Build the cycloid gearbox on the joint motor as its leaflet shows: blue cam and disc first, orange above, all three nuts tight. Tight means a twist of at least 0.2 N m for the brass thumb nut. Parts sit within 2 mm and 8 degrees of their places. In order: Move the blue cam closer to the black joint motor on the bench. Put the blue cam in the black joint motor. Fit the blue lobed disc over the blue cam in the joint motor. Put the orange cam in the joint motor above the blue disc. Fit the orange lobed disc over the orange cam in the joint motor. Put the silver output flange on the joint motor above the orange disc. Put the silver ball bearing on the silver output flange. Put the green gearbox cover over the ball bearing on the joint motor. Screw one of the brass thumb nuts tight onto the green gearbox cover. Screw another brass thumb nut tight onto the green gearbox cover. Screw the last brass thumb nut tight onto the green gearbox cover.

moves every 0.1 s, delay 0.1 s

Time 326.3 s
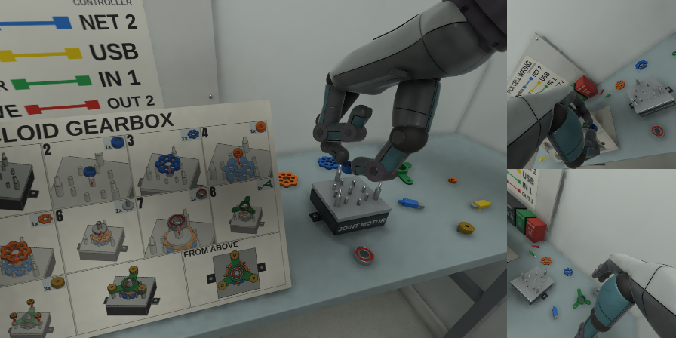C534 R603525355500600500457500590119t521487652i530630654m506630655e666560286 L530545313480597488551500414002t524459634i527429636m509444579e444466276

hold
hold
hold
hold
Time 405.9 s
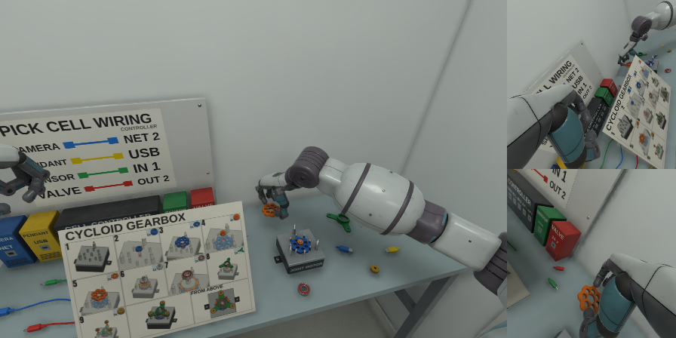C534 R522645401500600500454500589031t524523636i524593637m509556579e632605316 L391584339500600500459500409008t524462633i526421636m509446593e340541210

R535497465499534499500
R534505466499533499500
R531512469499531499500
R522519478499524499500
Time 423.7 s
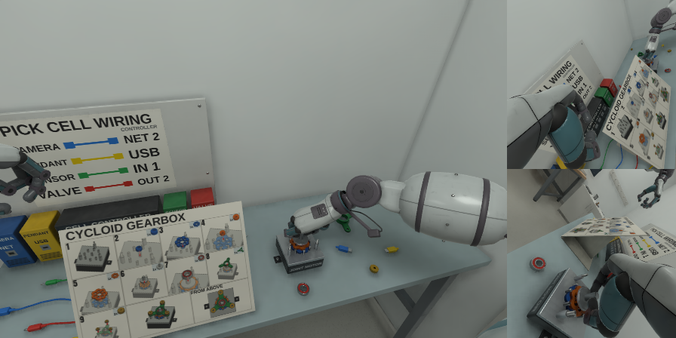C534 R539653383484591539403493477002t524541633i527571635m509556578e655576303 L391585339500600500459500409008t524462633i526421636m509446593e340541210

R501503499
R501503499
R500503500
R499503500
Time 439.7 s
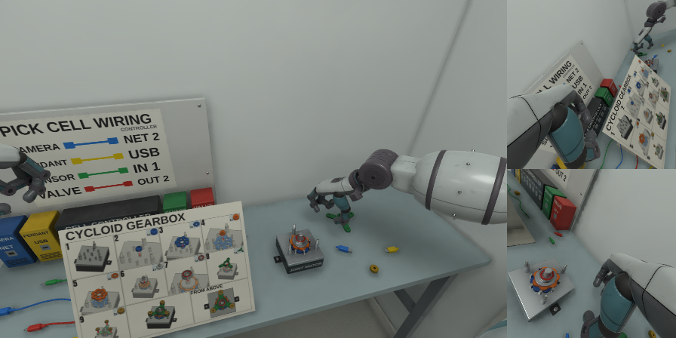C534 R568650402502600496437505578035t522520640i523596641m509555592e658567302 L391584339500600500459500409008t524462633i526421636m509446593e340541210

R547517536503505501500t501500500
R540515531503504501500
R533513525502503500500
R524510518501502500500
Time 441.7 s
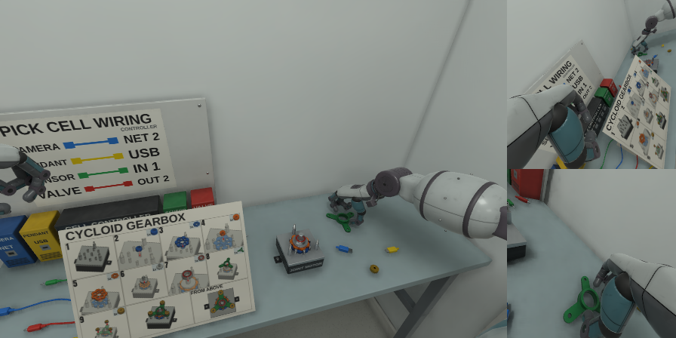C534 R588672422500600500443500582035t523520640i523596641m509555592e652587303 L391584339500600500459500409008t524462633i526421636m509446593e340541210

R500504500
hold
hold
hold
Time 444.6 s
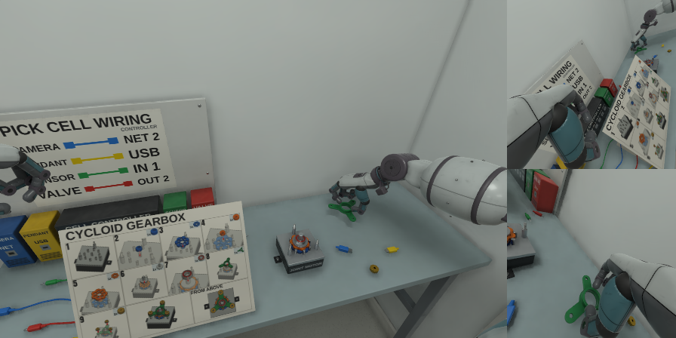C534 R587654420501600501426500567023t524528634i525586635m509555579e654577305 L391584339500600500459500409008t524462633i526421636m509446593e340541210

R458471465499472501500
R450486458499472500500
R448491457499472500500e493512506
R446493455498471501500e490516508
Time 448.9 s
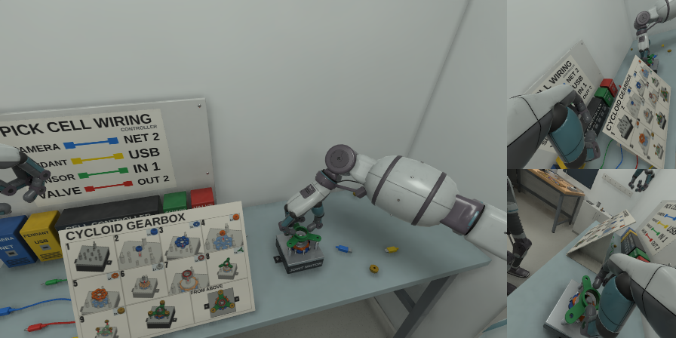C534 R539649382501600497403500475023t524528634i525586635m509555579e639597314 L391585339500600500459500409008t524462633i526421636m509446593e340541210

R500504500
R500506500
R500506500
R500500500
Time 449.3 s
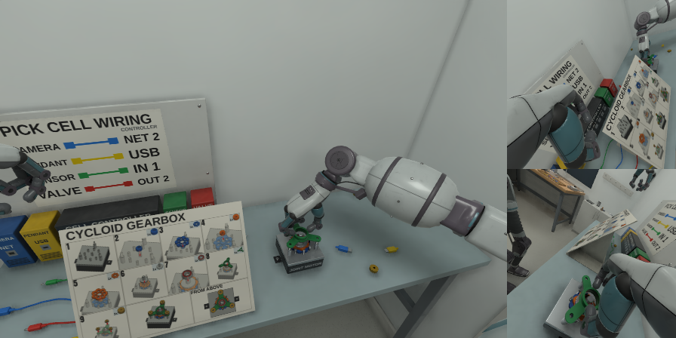C534 R539651382501600497403500475023t524528634i525586635m509555579e639598314 L391585339500600500459500409008t524462633i526421636m509446593e340541211

hold
hold
hold
hold
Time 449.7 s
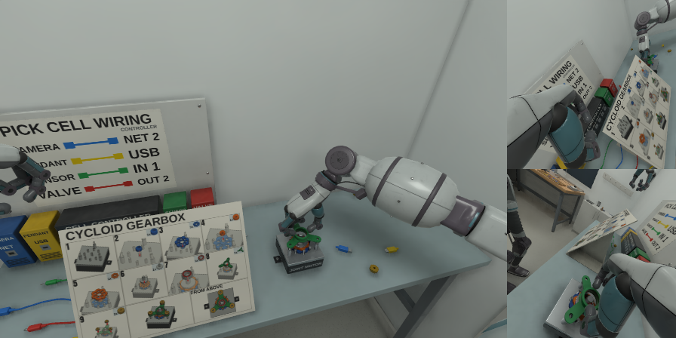C534 R539650382501600497403500475023t524528634i525586635m509555579e639598314 L391585339500600500459500409008t524462633i526421636m509446593e340541210

hold
hold
R500501500
R500502500
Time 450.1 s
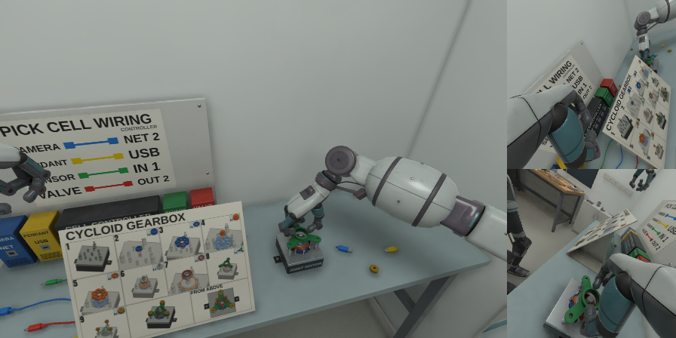C534 R539650382501600497403500475023t524528634i525586635m509555579e639598314 L391585339500600500459500409008t524462633i526421636m509446593e340541210

R500503500
R500503500
R500503501
R499503501
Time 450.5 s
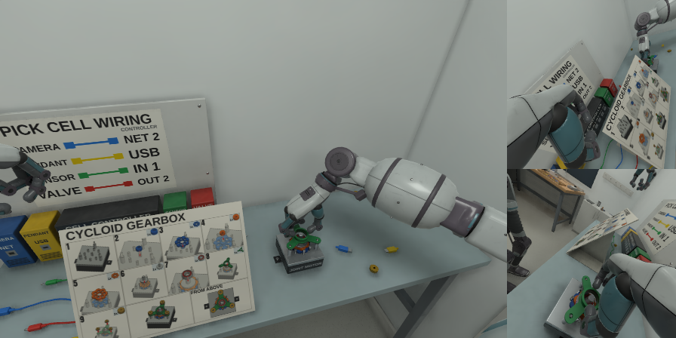C534 R539651382501600497403500475023t524528634i525586635m509555579e639598314 L391585339500600500459500409008t524462633i526421636m509446593e340541210

R500502501
R500502500
R500503500
R500504499
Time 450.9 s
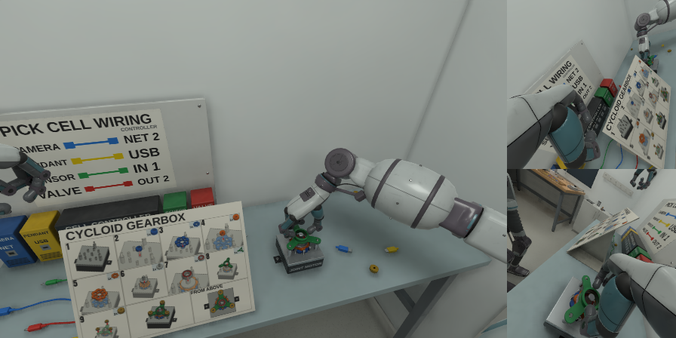C534 R539653382501600497403500475023t524528634i525586635m509555579e639599314 L391585339500600500459500409008t524462633i526421636m509446593e340541210

R500503500
R500503501
hold
R500502501
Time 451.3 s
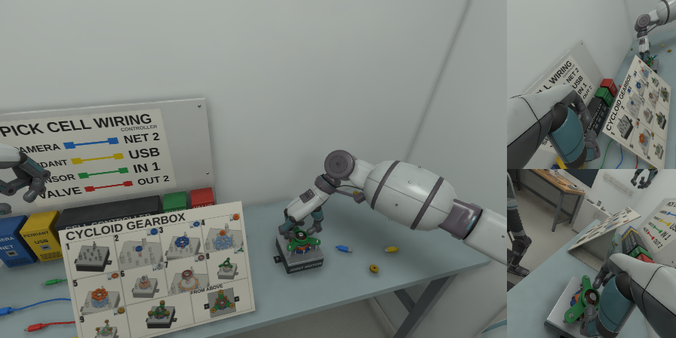C534 R539654382501600497403500475023t524528634i525586635m509555579e639599314 L391585339500600500459500409008t524462633i526421636m509446593e340541210

hold
Rt499507497m500501499
hold
hold
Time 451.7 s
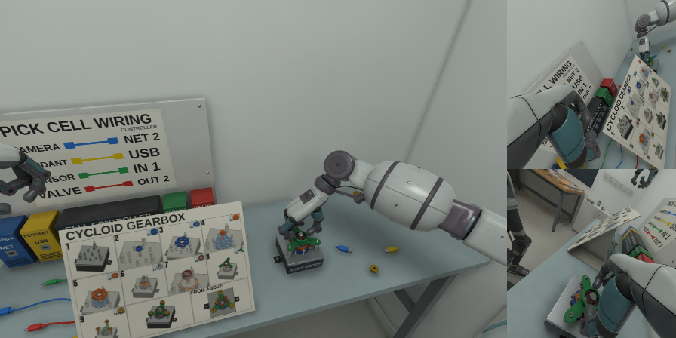C534 R539654383501600497403500475023t524528634i525586635m509556579e639599314 L391585339500600500459500409008t524462633i526421636m509446593e340541210

Rt500504499i501496499
R500499500t500499500i500499500m500499501
Ri500501500
hold
Rt500499500i500502500
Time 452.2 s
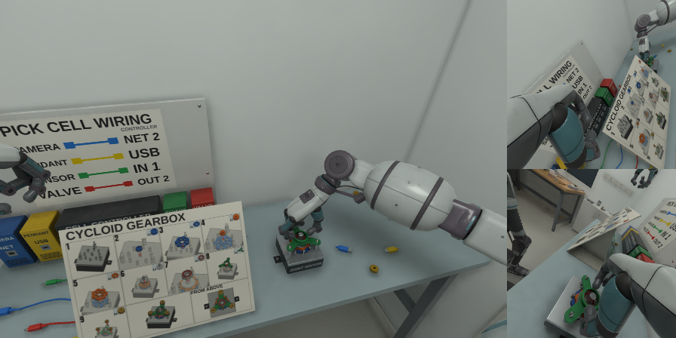C534 R539654383501600497403500475023t524527634i525586635m509555579e639599314 L391585339500600500459500409008t524462633i526421636m509446593e340541210

Rt500496500i499506500m500499506
Rt499494504i499508503m500500507
Rt499495503i498506503m500500507
Ri499503503m500500507
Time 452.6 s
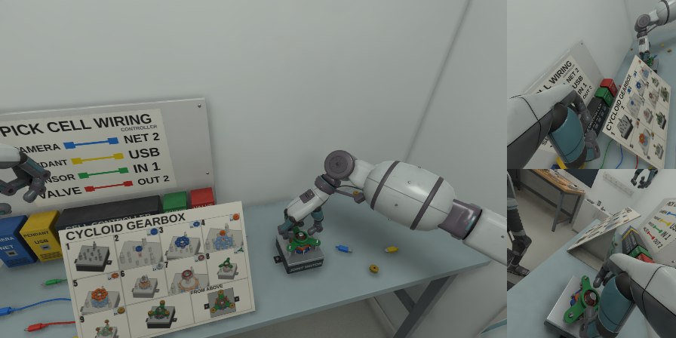C534 R539654383501600497403500475031t524522636i524593637m509554585e639599314 L391585339500600500459500409008t524462633i526421636m509446593e340541210

Rm500500506
Rm500500505
R500499500t500501500
R500498500
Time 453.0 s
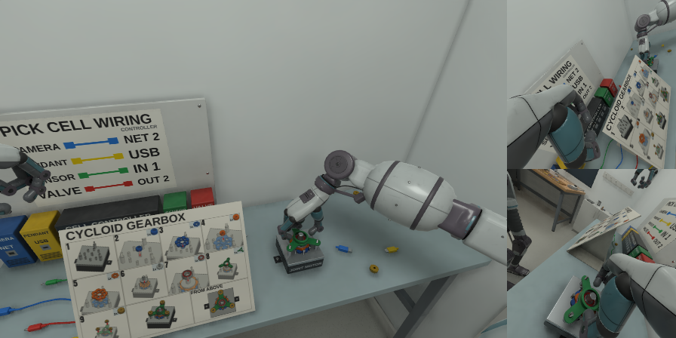C534 R539654383501600497403500475034t523521637i524595639m509554592e639599314 L391585339500600500459500409008t524462633i526421636m509446593e340541210

R499496500
R499493500
R500489500
R500487499
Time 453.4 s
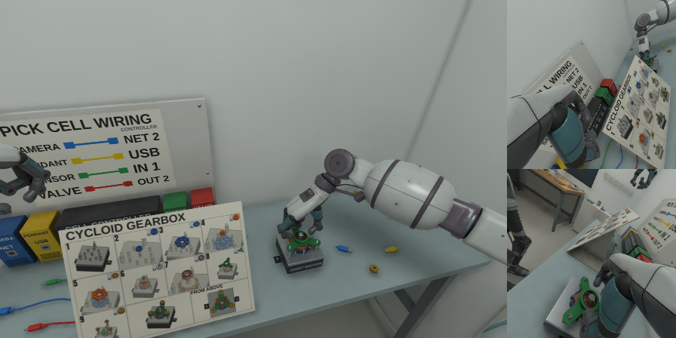C534 R539652383501600497403500475033t523522637i524595639m509554593e639598314 L391585339500600500459500409008t524462633i526421636m509446593e340541210

R500488499
R500491499
R501493500
R500496500
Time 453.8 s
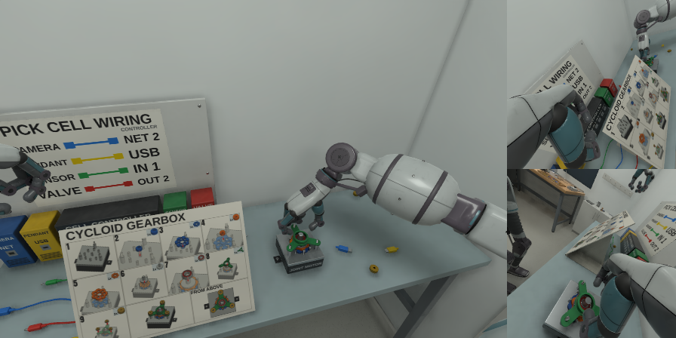C534 R539647382501600497403500475033t523522637i524595639m509554593e640597314 L391585339500600500459500409008t524462633i526421636m509446593e340541210

R500498500
hold
hold
R502492502500506500500t501503496i501497496
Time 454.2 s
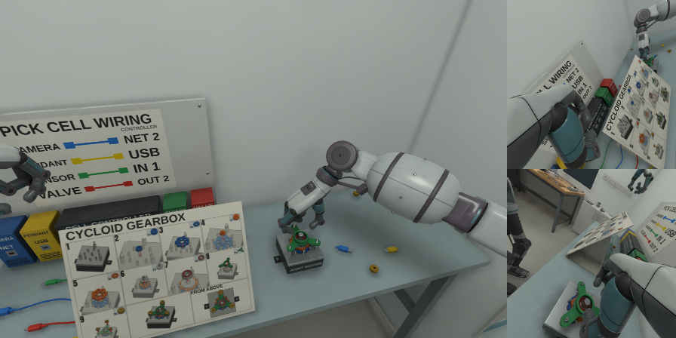C534 R539646382501600497403500475033t523522637i524595639m509554593e640596314 L391585339500600500459500409008t524462633i526421636m509446593e340541210

R506485507499512500500t501505496i501495496
R516486517498521500500
R525496525497528500500t500503499i501496499
R531503530496532500500i501496500
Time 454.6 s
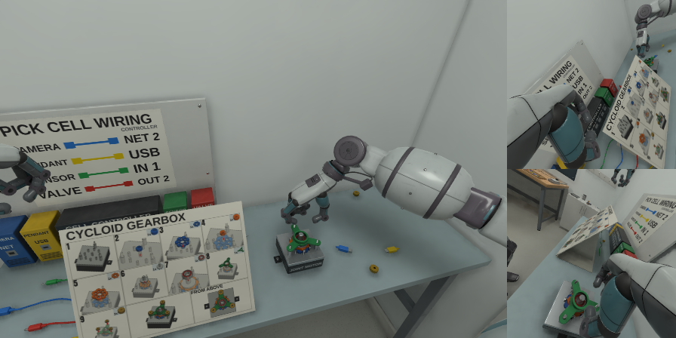C534 R545642388501600494400501502025t524526633i525590635m509554593e645591312 L391585339500600500459500409008t524462633i526421636m509446593e340541211

R531507530497532501500
R531508529497532502500t500501500i499500500
R530509528498532502500t500502499i500498499m500500499
R530509528498533502500t500501500i500499500m500500501e514477490
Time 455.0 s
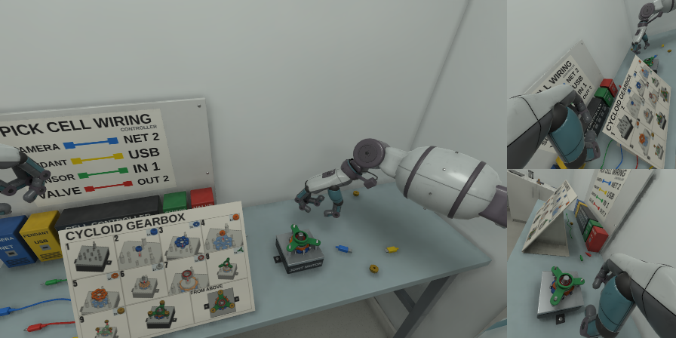C534 R557645400495599489411500545023t524528633i525587635m509554593e651583307 L391585339500600500459500409008t524462633i526421636m509446593e340541210

R530510527498533502500i500499500m499500500e513476491
R530510527498533502500t500503500i500497500m500500499
R530511528499532502500t500501500i500501500m499500500
R530511528499532502500i500501500m500500501
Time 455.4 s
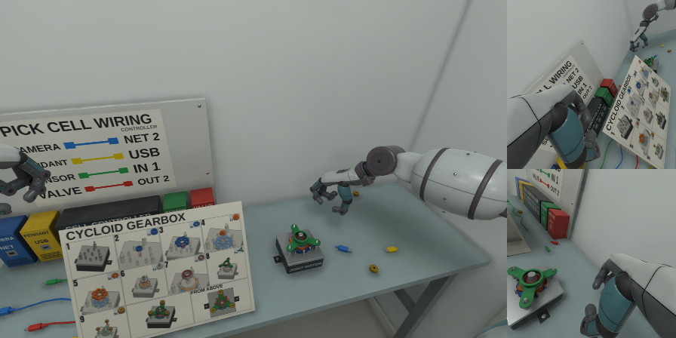C534 R568649411487599489440501580019t524530633i525585635m508554592e655576304 L391585339500600500459500409008t524462633i526421636m509446593e340541210

R531510528500533503500m500500501
R531510526500533503500
R531510525500533503500
R530510526500533503500
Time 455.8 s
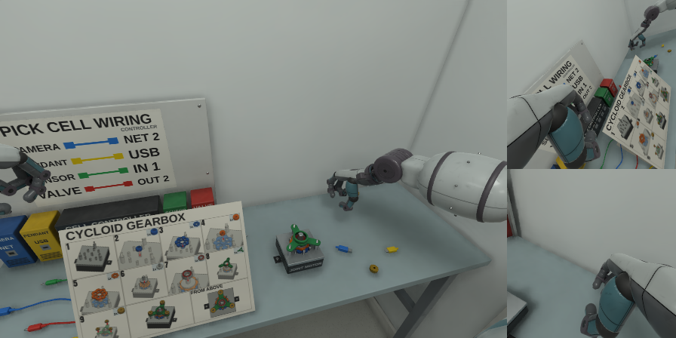C534 R580653422479598495481501598021t524530633i525587635m508554593e656575303 L391585339500600500459500409008t524462633i526421636m509446593e340541210

R531511526501533503500
R531512526501532502500
R531512525502532502500
R531511526502533502500
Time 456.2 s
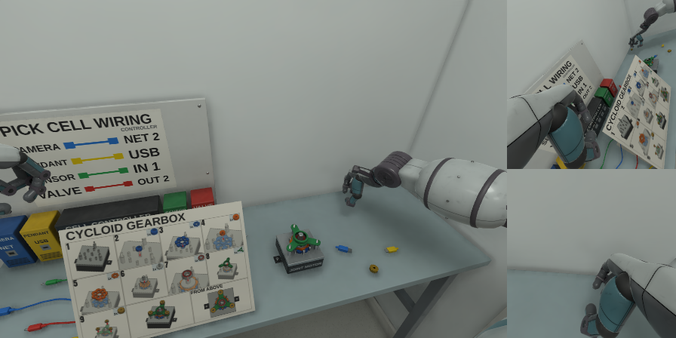C534 R593657433474596506526501597021t524530633i525587635m508554593e653583303 L391585339500600500459500409008t524462633i526421636m509446593e340541210

R530510526502533502500
R528511526502533502500
R527512525503533501500
R524511523503529500500
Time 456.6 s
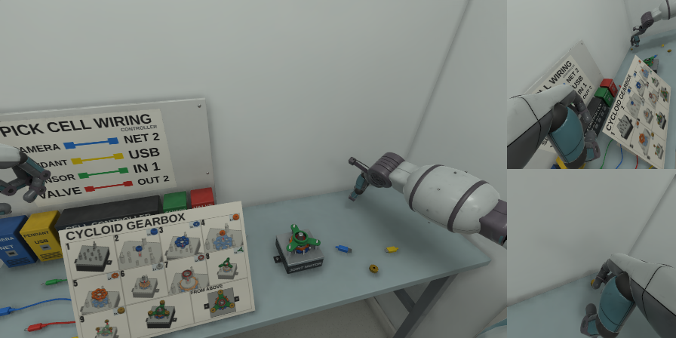C534 R605661444475595520566501575021t524530633i525587635m508554593e645598306 L391585339500600500459500409008t524462633i526421636m509446593e340541210

R520508520502524500500
R514505515502518500500
R509505510501513499500
R506504506501509499500e490506508
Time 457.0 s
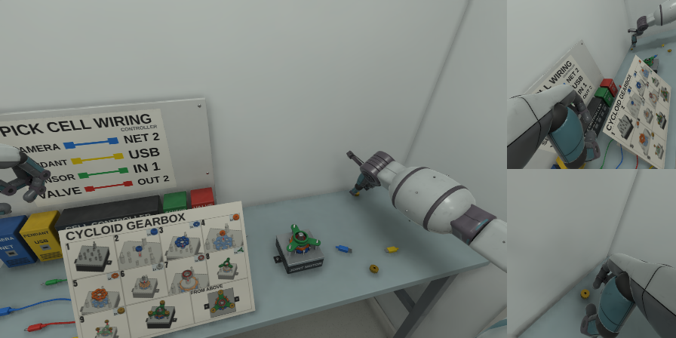C534 R612663451481594528584501555021t524530633i525587635m508554593e637606311 L391585339500600500459500409008t524462633i526421636m509446593e340541210

R505502505501506499500
R504501502501504499500
hold
hold
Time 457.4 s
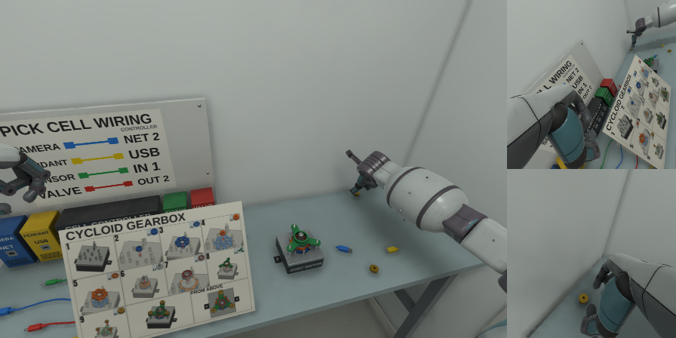C534 R613664452483594530587500549021t524530633i525587635m508554593e635607312 L391585339500600500459500409008t524462633i526421636m509446593e340541210

hold
R501506507
R502513514
R501520516
R500521514500500500500
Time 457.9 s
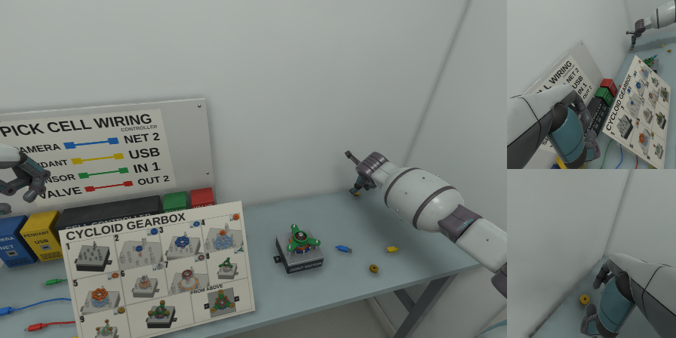C534 R613667456483594530587500550021t524530633i525587635m508554593e631609315 L391585339500600500459500409008t524462633i526421636m509446593e340541211

R500519509
R501514504
R501510500
R501508500
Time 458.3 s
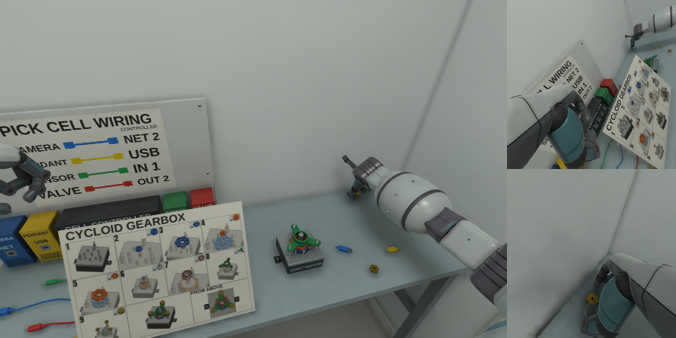C534 R614674458483594529587500550021t524530633i525587635m508554593e627612316 L391585339500600500459500409008t524462633i526421636m509446593e340541210

R501506500
hold
R500501500
hold
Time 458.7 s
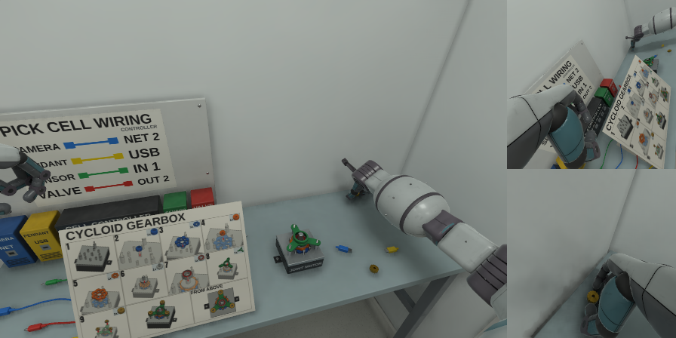C534 R614676458483594530587500550021t524530633i525587635m508554593e626613316 L391585339500600500459500409008t524462633i526421636m509446593e340541210

hold
Rt500503500i500497500
Rt500505500i500495500
hold
Ri501495500
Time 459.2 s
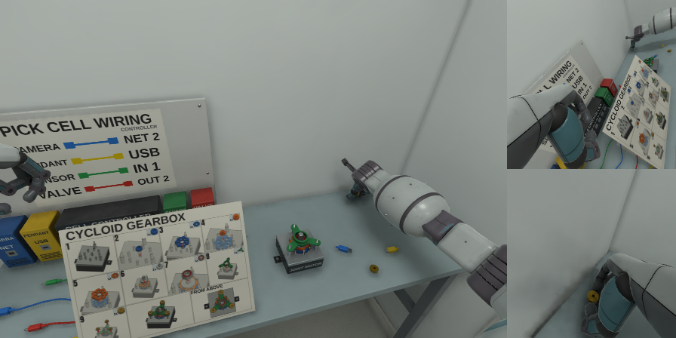C534 R614676458483594530587500550016t524533633i526583635m508554593e626613316 L391585339500600500459500409008t524462633i526421636m509446593e340541210

Ri501495500
Rt500501500
Rt500502500i500495500
Rt500503500i499500500
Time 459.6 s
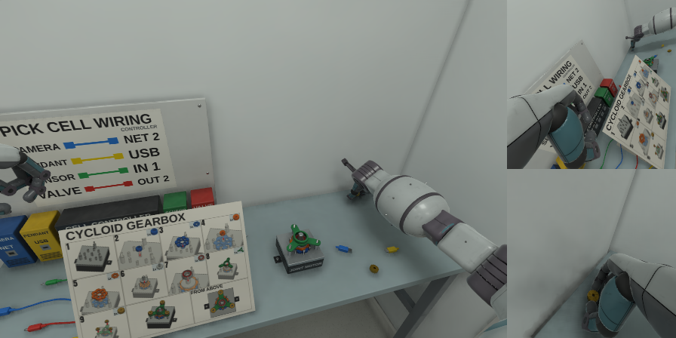C534 R614676458483594530587500550011t524535633i527578635m508554593e626613316 L391585339500600500459500409008t524462633i526421636m509446593e340541210

Rt500500499i500499499m500500499
Rt500502499i500497499m500500497
Rt500504498i501495498m500499496
Rm500500496
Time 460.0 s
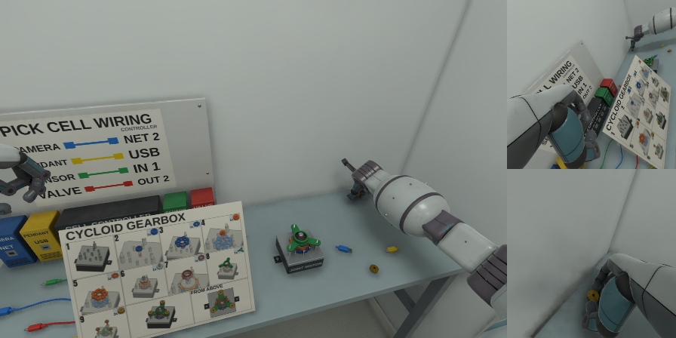C534 R614676458483594530587500550010t524535633i526577635m508554591e626613316 L391585339500600500459500409008t524462633i526421636m509446593e340541210

Rt501505498i501495498m500500496
R500495500t501505499m500500496
R498487499m500500496
R494480494500495500500i501494498m500500496
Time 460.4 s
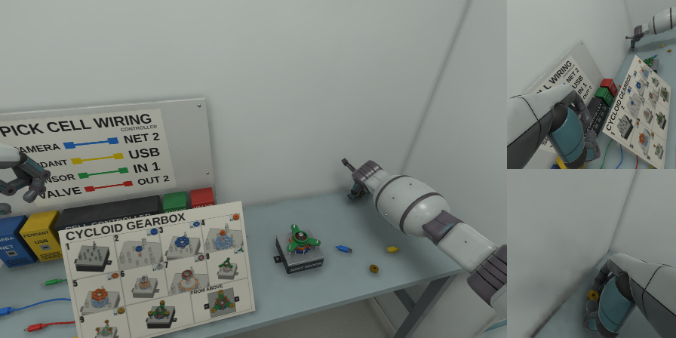C534 R614675458483594530587500550009t524536633i527577635m508554586e627612316 L391585339500600500459500409008t524462633i526421636m509446593e340541210

R487478486500487500500e526482487
R480479477499478500500i501495498m500500496
R474479471500471501500
R468482466499467501500m500501497
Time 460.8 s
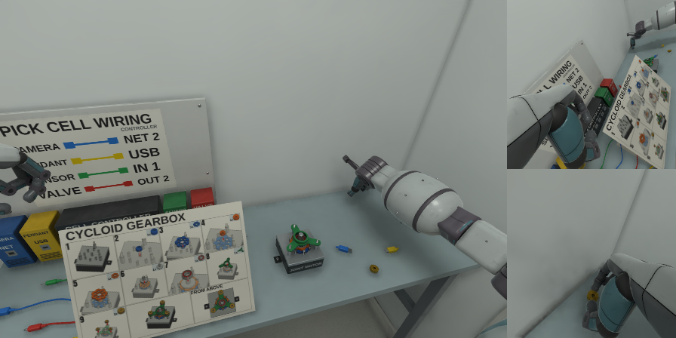C534 R607666452478594526575499567009t524536633i527576635m508554582e639604309 L391585339500600500459500409008t524462633i526421636m509446593e340541210

R464484465499466501500
R463485465499466501500
R463487464499466502500e526453491
R465487464499465502500e522452494
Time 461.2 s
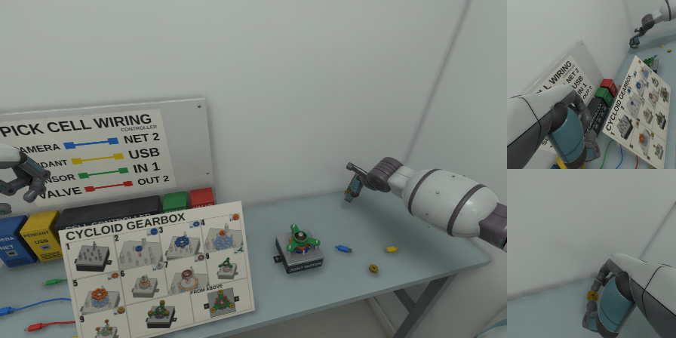C534 R593660437470594513537499593009t524536633i527576635m508555580e652588303 L391585339500600500459500409008t524462633i526421636m509446593e340541210

R467486465499465502500
R467486467499466502500
R466486467499466502500
R465487465499466502500
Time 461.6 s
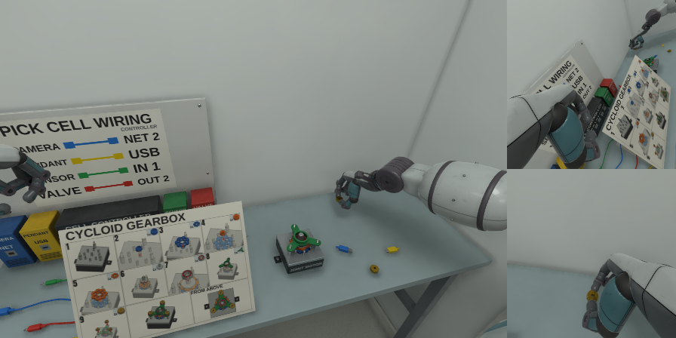C534 R579655422467594497490500600009t524536633i527576635m508555580e656574302 L391584339500600500459500409008t524462633i526421636m509446593e340541210

R464486465499466502500
R464485466499466501500
R462485467499465501500
R463486467499465501500
